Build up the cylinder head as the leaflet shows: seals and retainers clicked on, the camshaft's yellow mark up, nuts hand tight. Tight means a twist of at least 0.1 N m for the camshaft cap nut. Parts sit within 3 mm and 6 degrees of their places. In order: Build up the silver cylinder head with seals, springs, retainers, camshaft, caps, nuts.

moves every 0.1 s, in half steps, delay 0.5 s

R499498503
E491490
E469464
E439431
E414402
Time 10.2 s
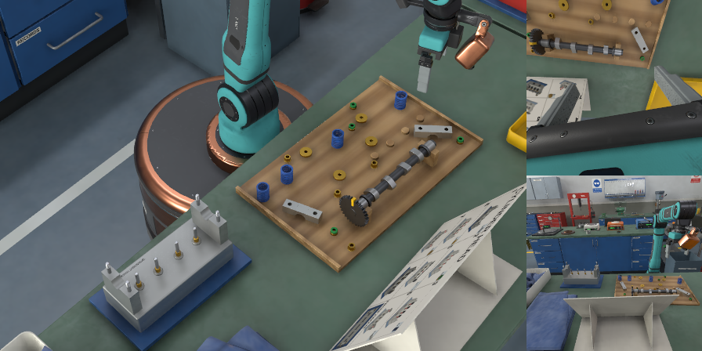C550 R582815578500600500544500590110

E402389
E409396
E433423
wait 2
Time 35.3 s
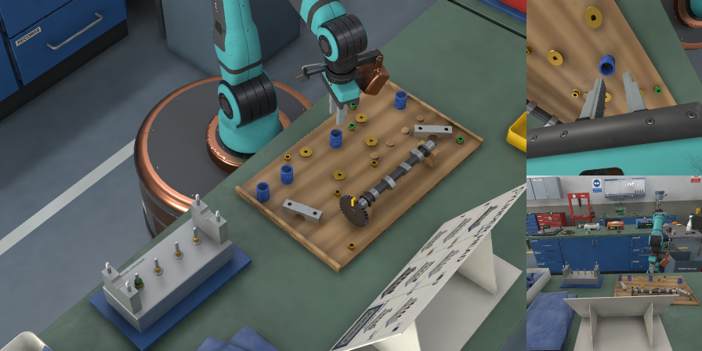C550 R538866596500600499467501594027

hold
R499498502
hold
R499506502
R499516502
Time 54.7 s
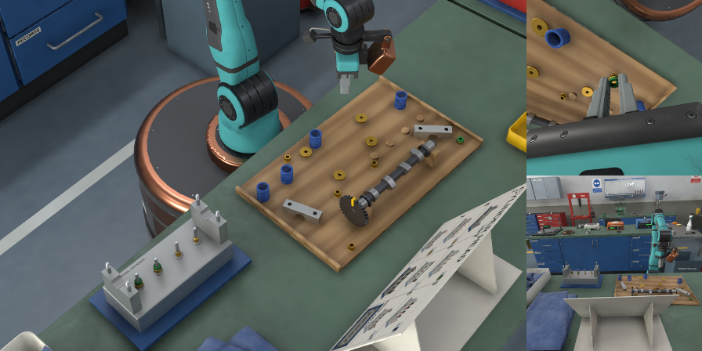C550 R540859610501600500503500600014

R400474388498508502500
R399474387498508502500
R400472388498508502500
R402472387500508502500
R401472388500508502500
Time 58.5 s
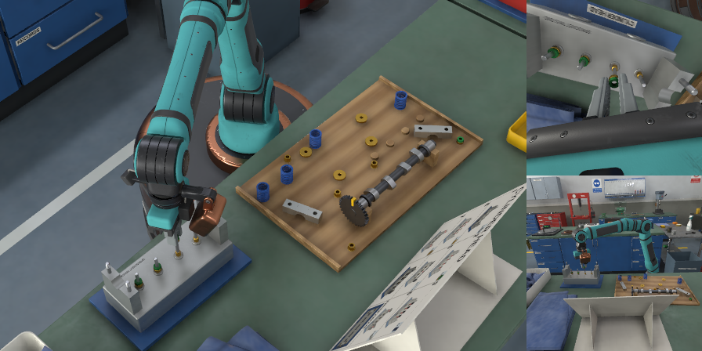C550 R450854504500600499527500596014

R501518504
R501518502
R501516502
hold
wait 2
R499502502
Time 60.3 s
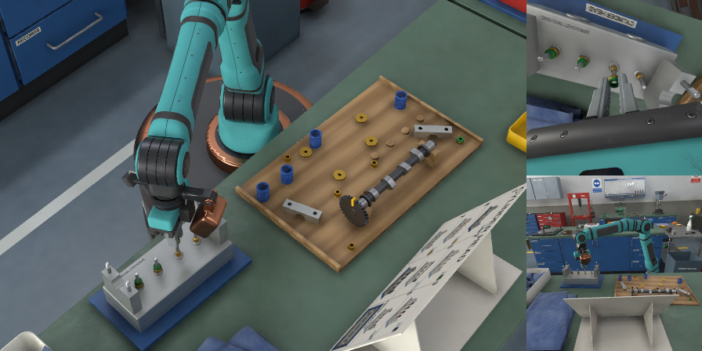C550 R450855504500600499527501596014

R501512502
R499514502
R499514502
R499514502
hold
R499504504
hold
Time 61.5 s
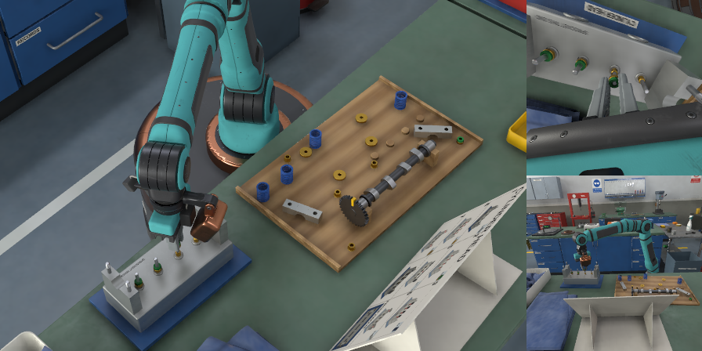C550 R450859504500600499527500596014

R499530502
R499524502
R499522502
R499516502
R499508502
R499502502
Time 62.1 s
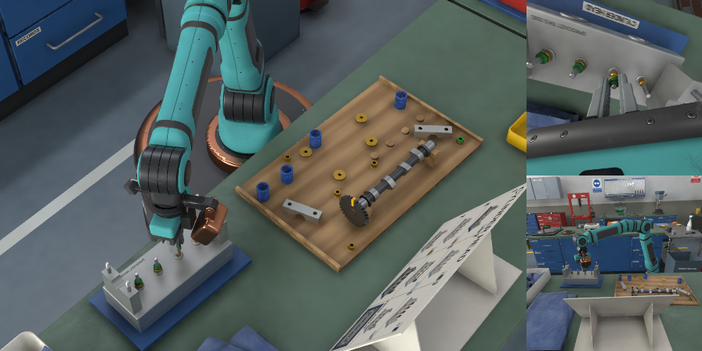C550 R450862504500600499527500596014

R499496502
R499494502
hold
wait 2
R499494504500500500515
R499494504500500500510
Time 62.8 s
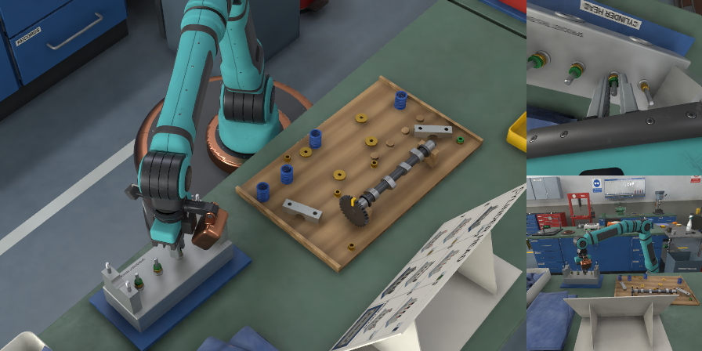C550 R450865504501600499527500596014

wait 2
R499488502
R499472502
R501442504
R506410507
R523388514
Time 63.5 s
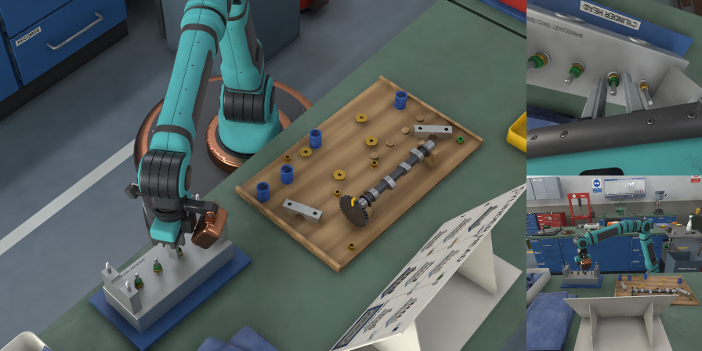C550 R450865504501600499527500596024

R547380526500502500500
R574394542500504500500
R599422557500506500500
R618456568500508500503
R628482572500510500500
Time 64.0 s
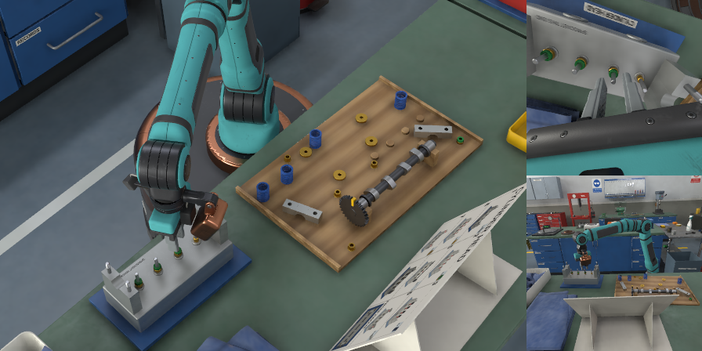C550 R451856505501600499527500596024

R630502575502512499495
R630510576502512499500
R628514577499512498500
R629516574499512498500
R629518575499512498500
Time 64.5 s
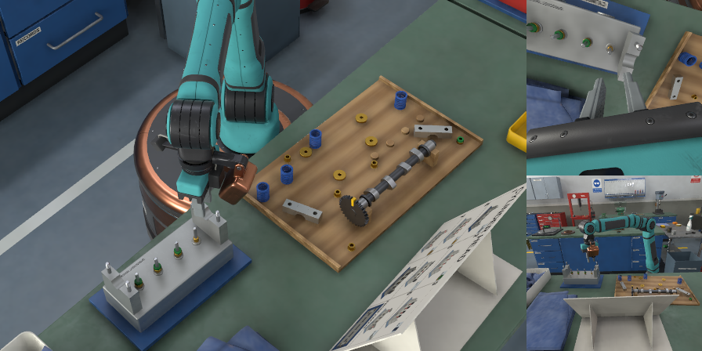C550 R467840513500600499530501595027

R632520577499512498500
R632518577499512498500
R632516577501512497500
R632514576501512497500
R633516574501512497500
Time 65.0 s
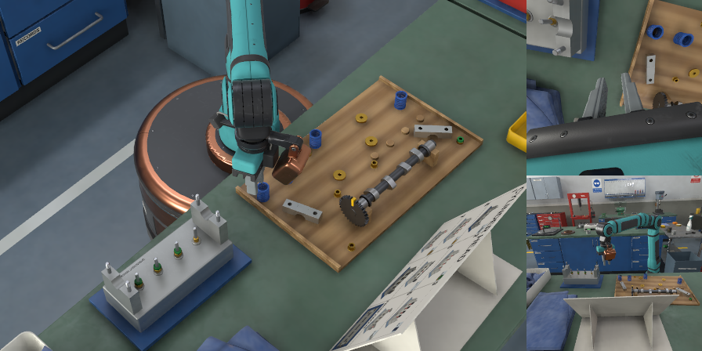C550 R493842527500600499538501592022

R633516574500512500500
R632514576500510500500
R630514577500510500500
R630514576501512497500
R630516573501512497500
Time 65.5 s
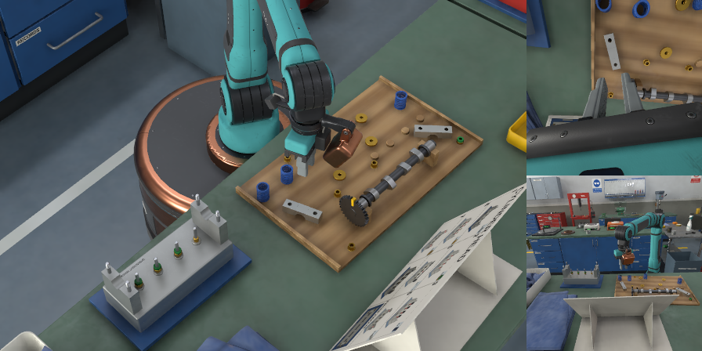C550 R519846542500600500546500589022

R630518574501512497500
R631518574499512498500
R631520575499512498500
R631520574501512497500
R632518574502512499500
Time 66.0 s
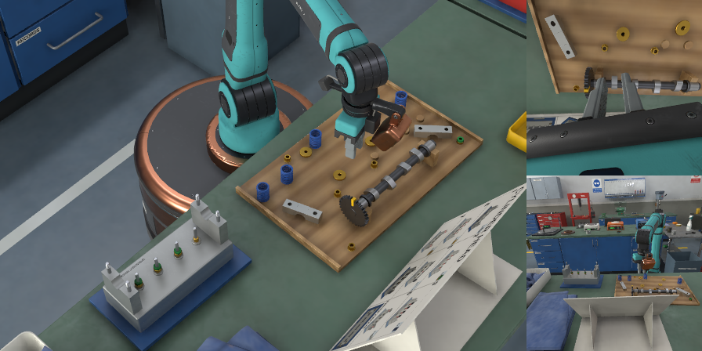C550 R544850556499600499552501585022

R632516575502512499500
R633516573502510499500
R634518574500510497500
R635520574500508497500
R623532573500506497500
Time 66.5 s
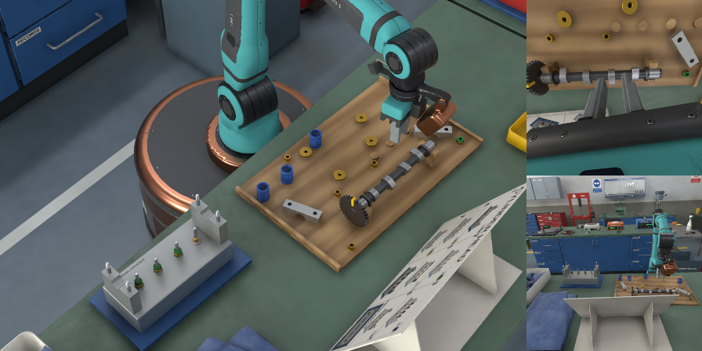C550 R570854570500600499559501581022

R603556562
R574570548500504500500
R543572529
R521556516
R507534508
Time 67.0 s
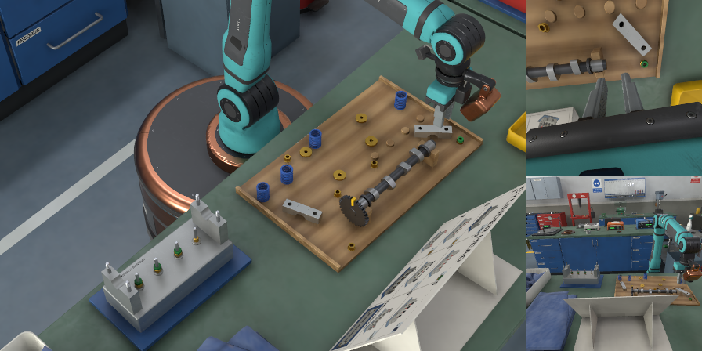C550 R596858584500600499564501577022

R503514503500500497500
hold
hold
R498498501
hold
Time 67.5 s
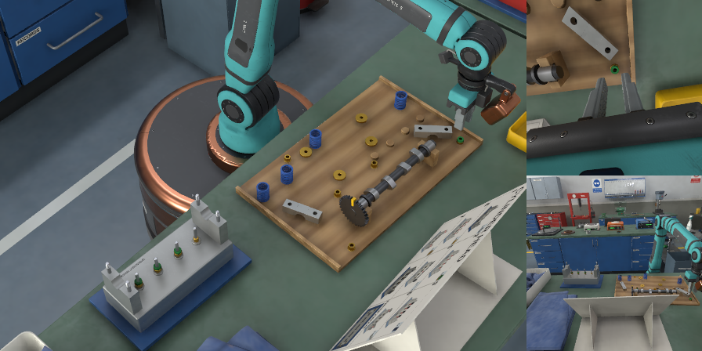C550 R608870591499600499566501575022

hold
hold
R497498500
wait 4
R500512500
R500526500
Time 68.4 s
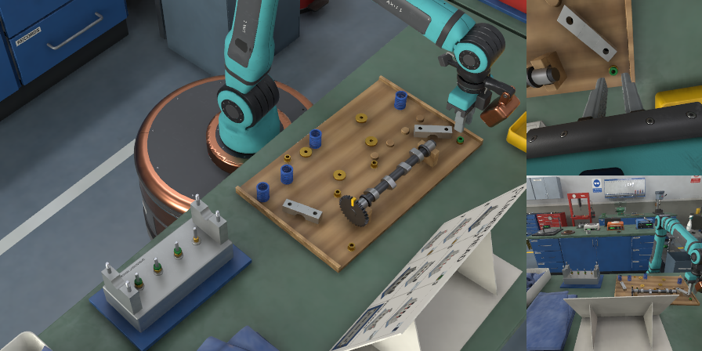C550 R608871591500600500566500575022

R500540497
R500546497
R500546500
R498542501
hold
R498512501
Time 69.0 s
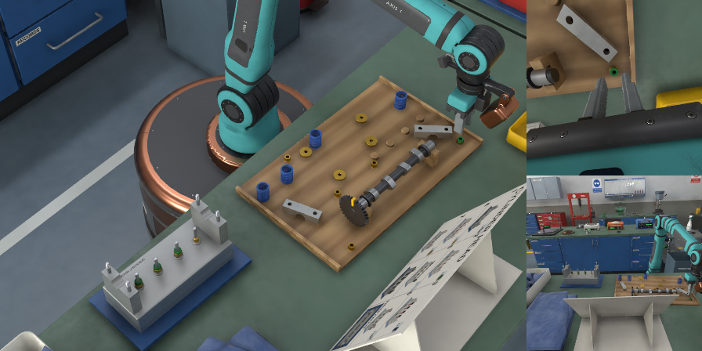C550 R608873591500600500566500575022

R498504501
R498500501500500500478
hold
hold
hold
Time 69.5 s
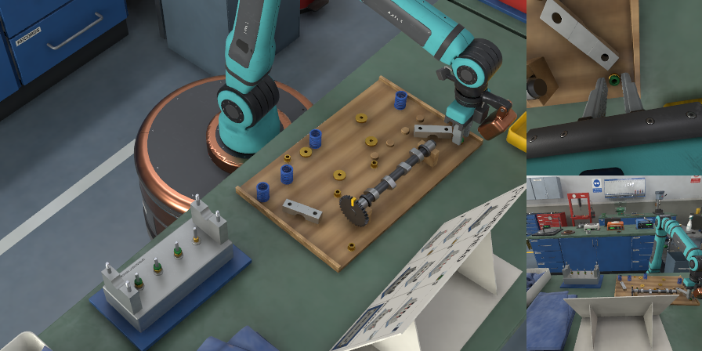C550 R608882590500600500566500575022

R500496503
R500480503
R500464503
R500448503
R500446503
R501458502
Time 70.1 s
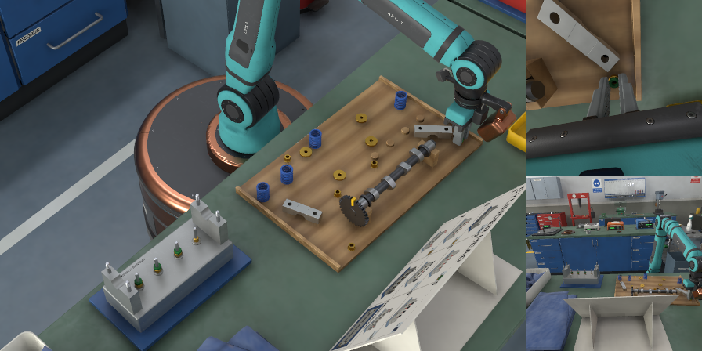C550 R608882590500600500566500575014

hold
hold
R498494501
hold
hold
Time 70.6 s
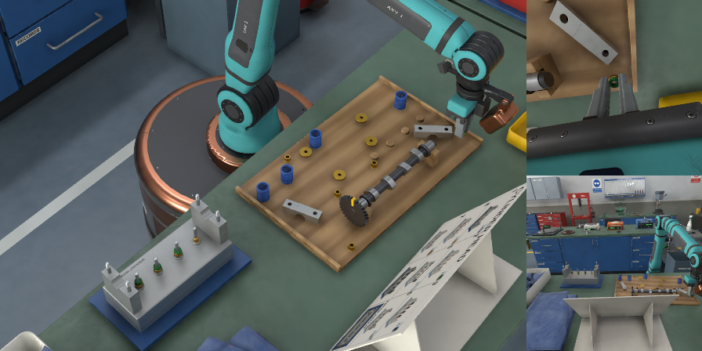C550 R608875591500600500566500575014

R498480501
R494462500
R475434490
R451418477500502500500
R419422459500508500500
R395438446500514500500
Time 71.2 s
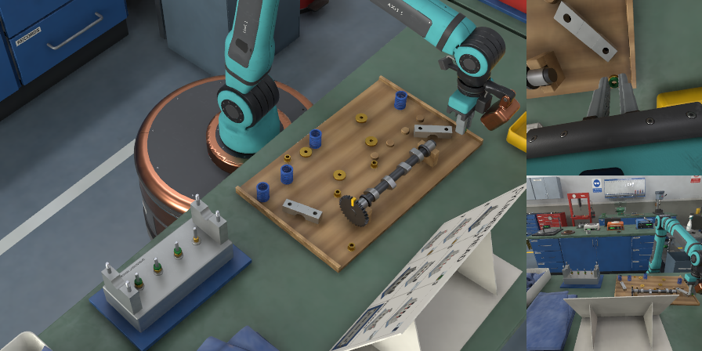C550 R608873591500600500566500575014

R376456436499524501500
R370466433499532501500
R366470433499538501500
R364474432499542501500
R362476434499542502500
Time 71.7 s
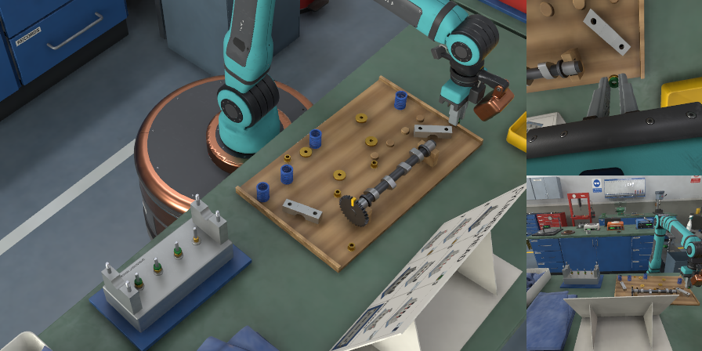C550 R600861586501600500567500574014

R362476435499544502500
R361476435499544502500
R361474434499544502500
R359474432499544502500
R362472431499544502500
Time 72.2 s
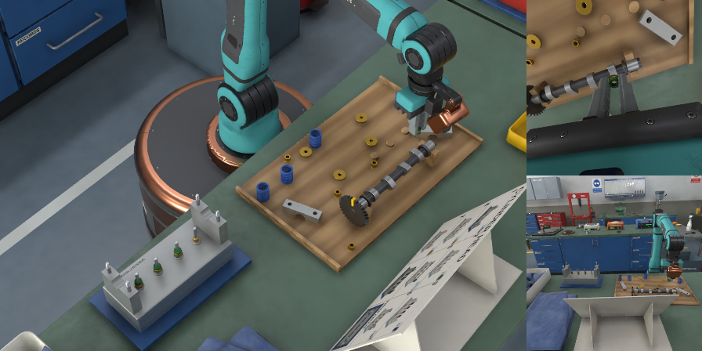C550 R576855573501600500582499557014

R363474432499544502500
R363476433499544502500
R364478432500544502500
R364478431500544502500
R365478429500544502500
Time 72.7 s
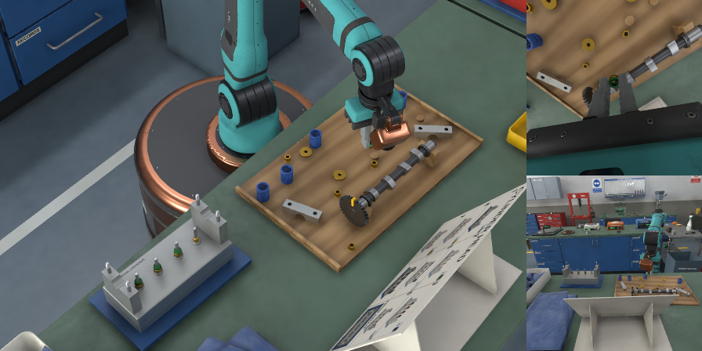C550 R549851560501600500595499530014

R365476432500544502500
R365474432500544502500
R363472430498544502500
R362474430498544502500
R362476429498544502500
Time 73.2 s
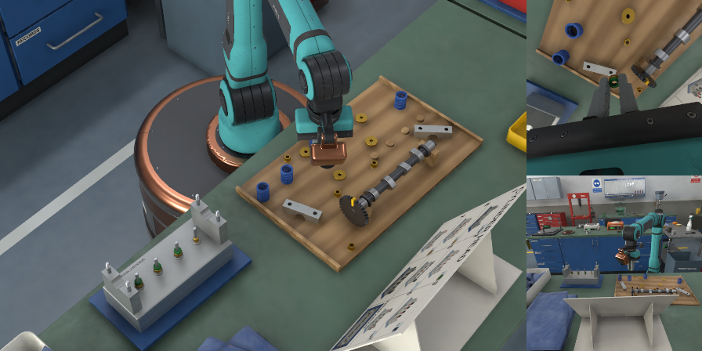C550 R523846546501600500600499501014

R365476432499544502500
R365476434501544502500
R365476434501542502500
R366484434501538502500
R377512438499532503500
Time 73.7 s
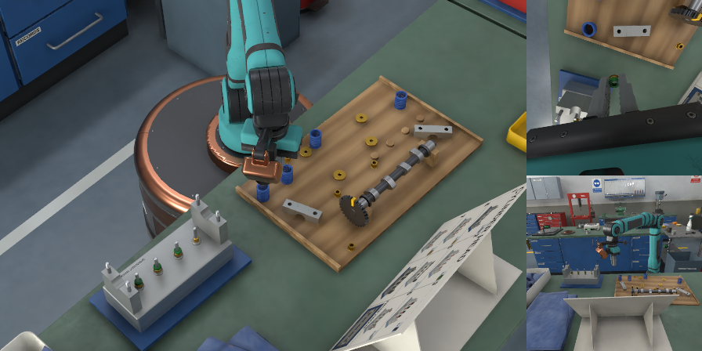C550 R497842532501600500596499472014

R397544448499524503500
R428570463498516501500
R459580480
R481566491
R492544499
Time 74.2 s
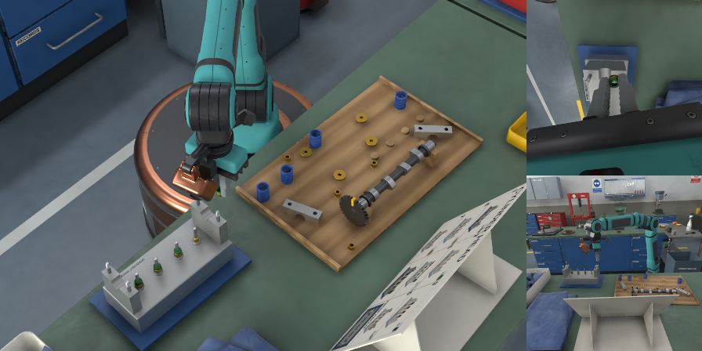C550 R471838518500600500584500446014

R496524501
R498514504
R500512503
R501510504
hold
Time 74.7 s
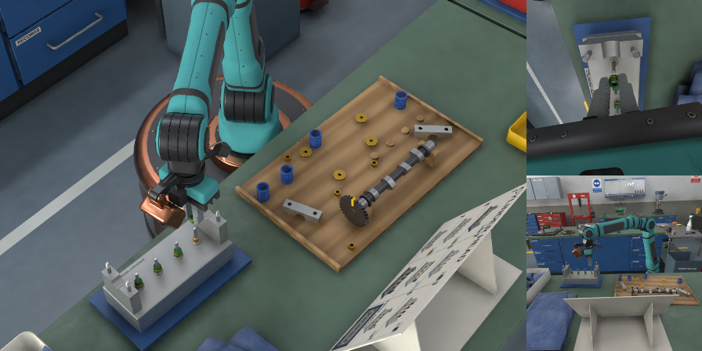C550 R459850512500600500579500439014

hold
hold
hold
R498504504
R498510504
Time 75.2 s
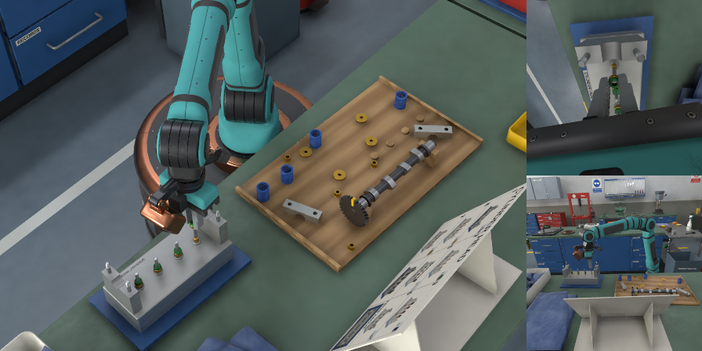C550 R459854512499600500579500439014

R498516504
R498518504
R500518503
R500518503
hold
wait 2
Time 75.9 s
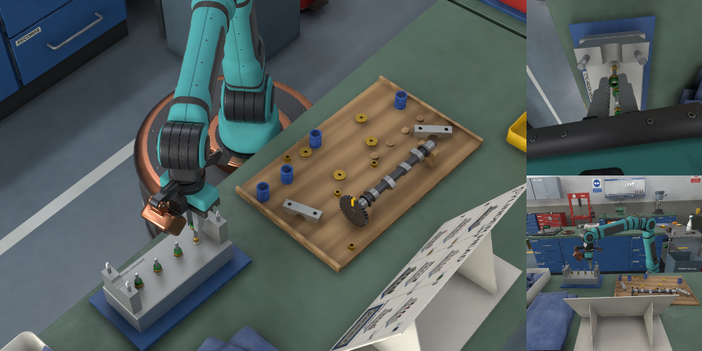C550 R459856512499600499579500439014

hold
hold
hold
hold
hold
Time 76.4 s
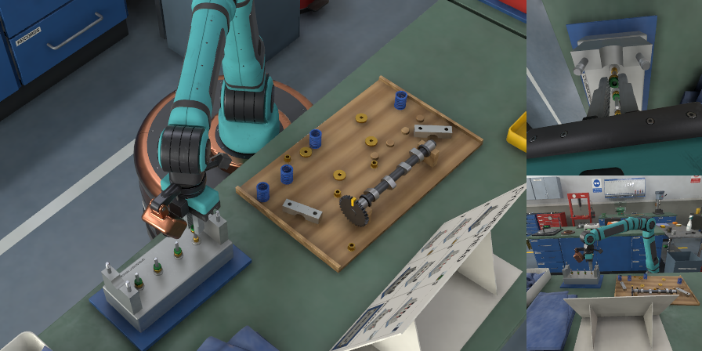C550 R459858512499600499579500439014

hold
hold
R498510504
R498524504
R498532504
R498532504
R498528504
R498524504
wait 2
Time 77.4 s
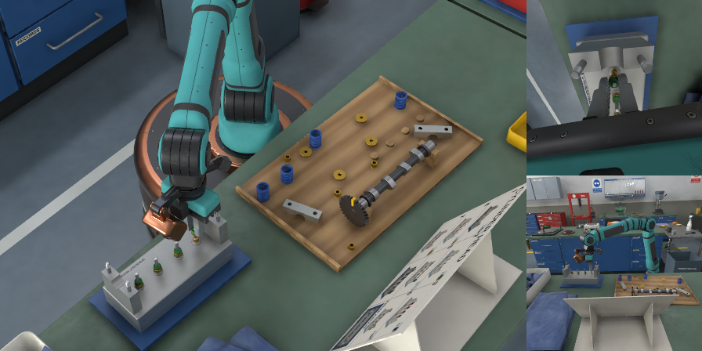C550 R459860512500600499579500439014

R498500504
R498494504
hold
hold
hold
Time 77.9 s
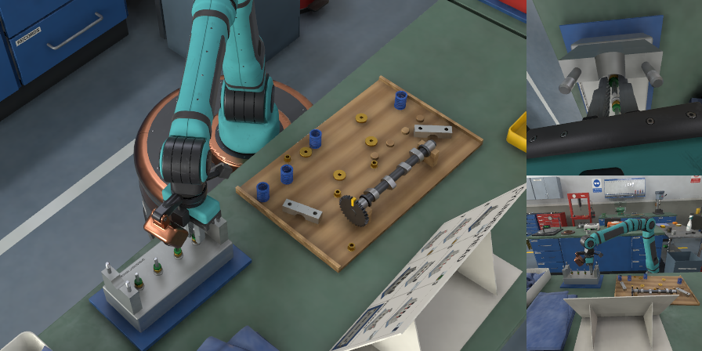C550 R459865512500600499579500439014

R498492504501500502514
R498492504501502502510
R500494503
hold
R500496503500500500500
R500482503
R501464504
R501432504
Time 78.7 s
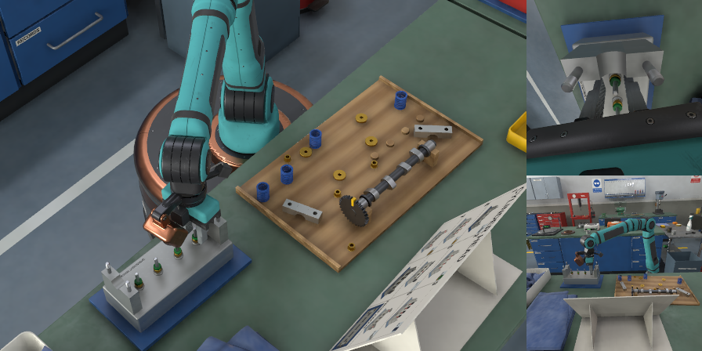C550 R459865513499600499579500439025

R502404509
R510382520
R523380533500502500500
R544406554
R563446575500504500514
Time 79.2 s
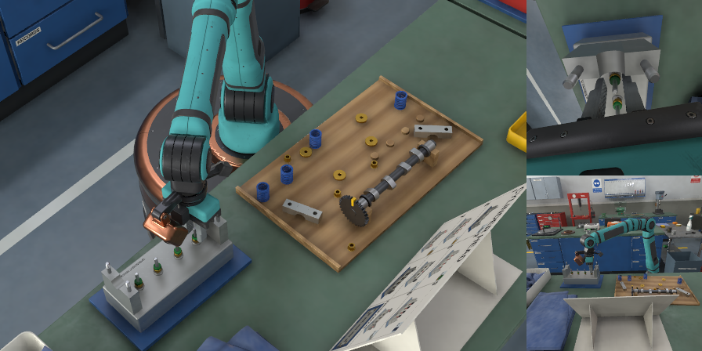C550 R459863513499600500579501439024

R573494590
R577532597502504499500
R576558595502504499500
R578570594
R577578592499504498500
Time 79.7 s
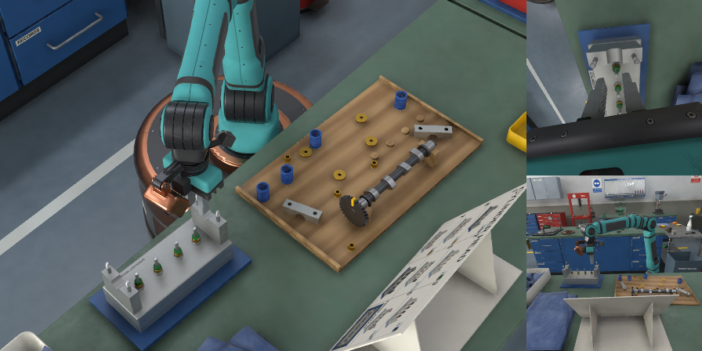C550 R462844516499600500579501438024

R578580591499504498500
R571578586499504498500
R564574579
R546566561500502500500
R528554539
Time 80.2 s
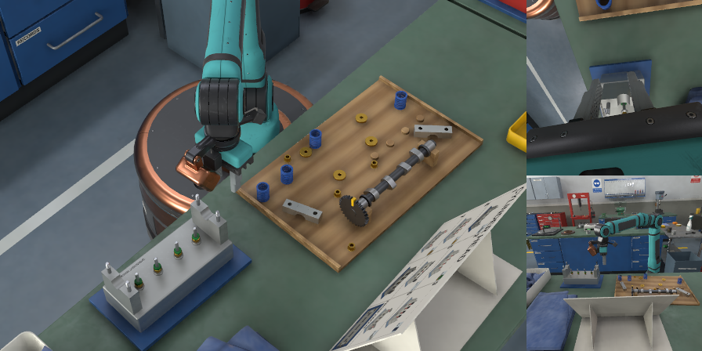C550 R477849534499600500577501436038

R513536521
hold
hold
hold
hold
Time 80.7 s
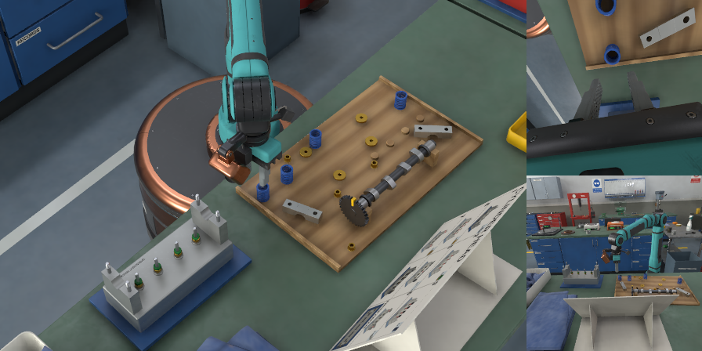C550 R491864549499600499576500435038

R503506503
R504516505
R505526506
R505532506
R504534505
R503530503
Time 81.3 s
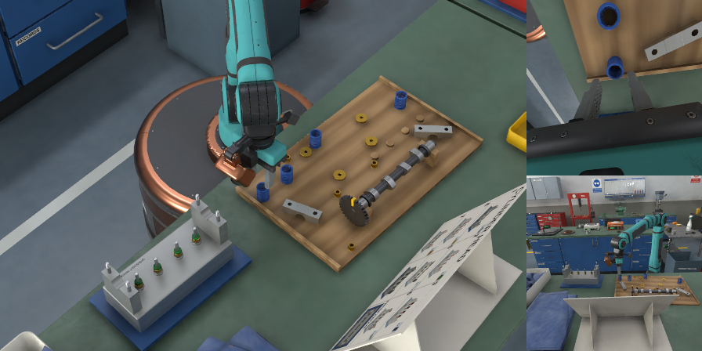C550 R492869552499600500575501434038

R500522503
hold
hold
R498498501500500500462
hold
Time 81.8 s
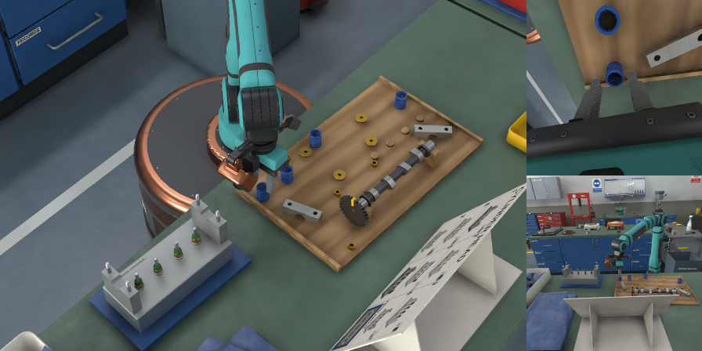C550 R493874552499600500575501434038

hold
hold
R500494503
R500480503
R500464503
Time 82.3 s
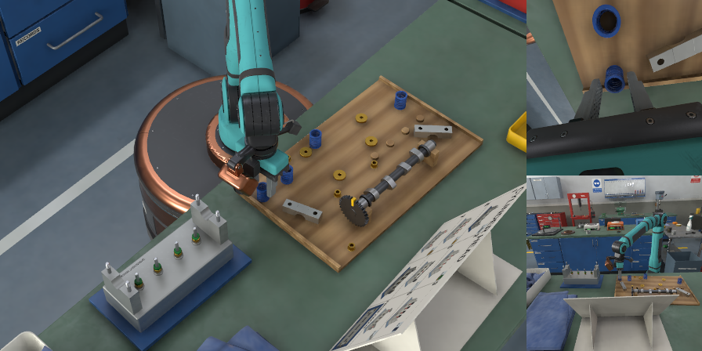C550 R493877552499600500575501434028

R500450503
R500448500
R500458500
hold
hold
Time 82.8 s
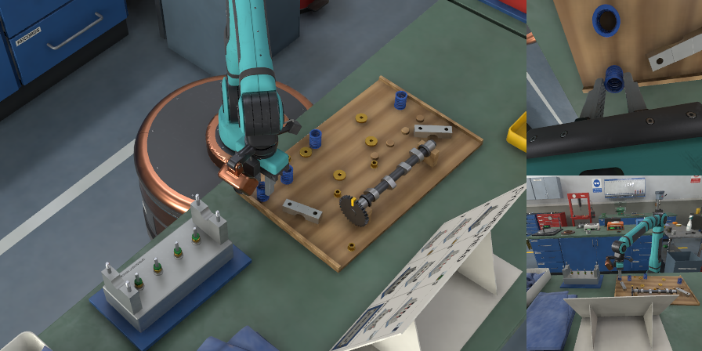C550 R494876552499600500575501434027

hold
hold
hold
R498478504
R498456507
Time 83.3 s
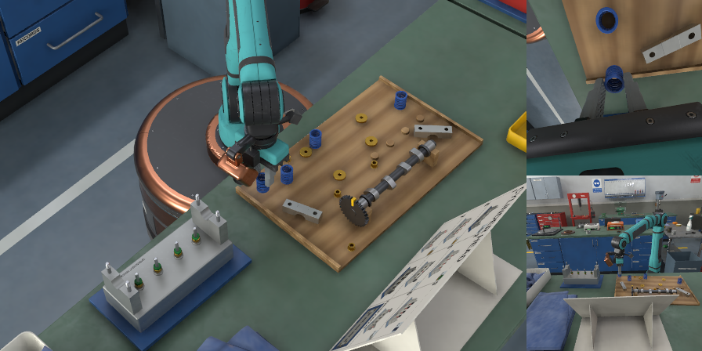C550 R494868552499600500575501434027

R495420504
R489392499
R478372484
R467368468500502500500
R449380447
R433396429500504500500
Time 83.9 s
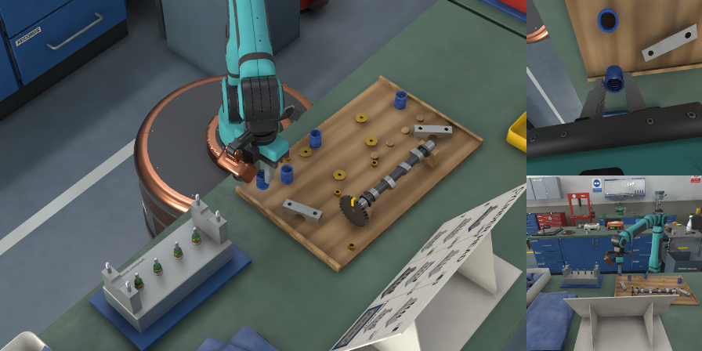C550 R494865552499600500575501434027

R416422414500504500500
R407442403500504500500
R400464397500504500500
R394478391500504500500
R392488390500504500500
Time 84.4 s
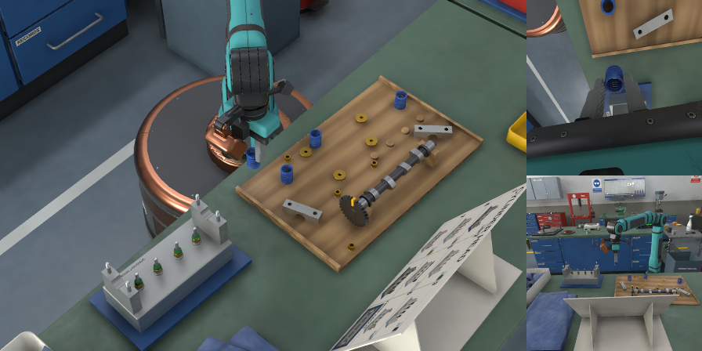C550 R488841546499600500575500434027

R391492391500504500500
R393492391499504501500
R396490392499504501500
R397492391499504501500
R397496390499504501500
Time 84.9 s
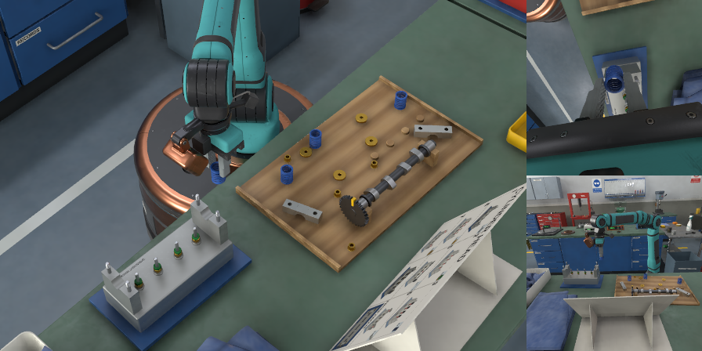C550 R470832527500600500573500432027

R397506391500504500500
R402522397500504500500
R420552416
R442580439
R466584466
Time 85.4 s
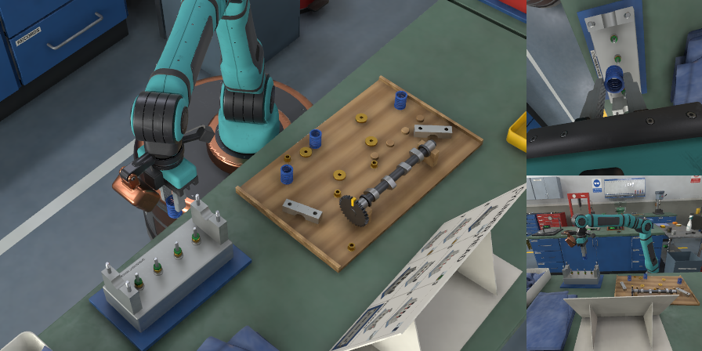C550 R450831505500600500571500430027

R482572485
R491546497
hold
hold
hold
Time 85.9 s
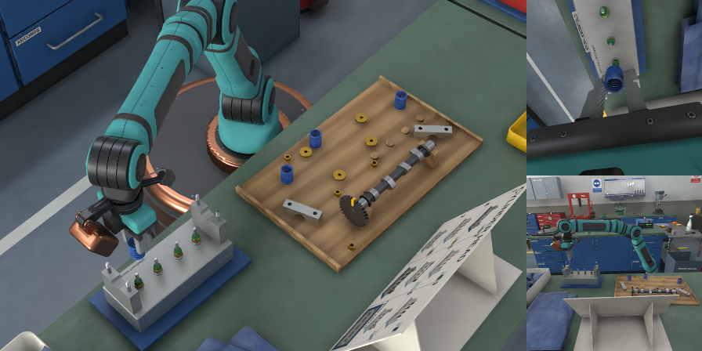C550 R434839487500600501570500429027

hold
hold
R499508501
R499522501
R499536501
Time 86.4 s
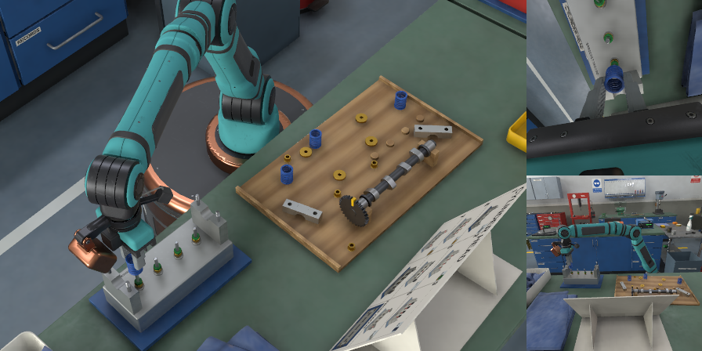C550 R432847486500600500570500428027

R497544503
R497544503
R497540503
R499536501
R499532501
R500528503
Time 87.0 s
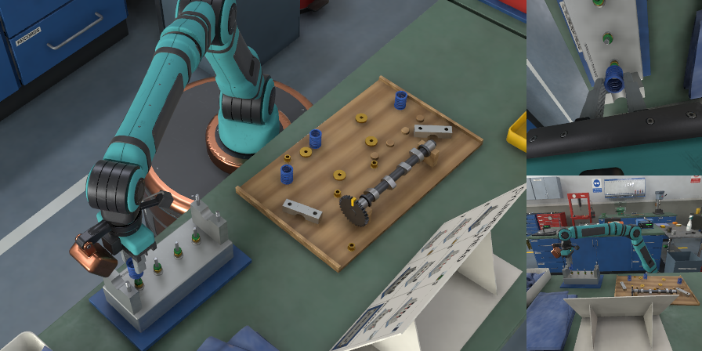C550 R432851486500600500570500428027

R500522503
R500514503
hold
hold
hold
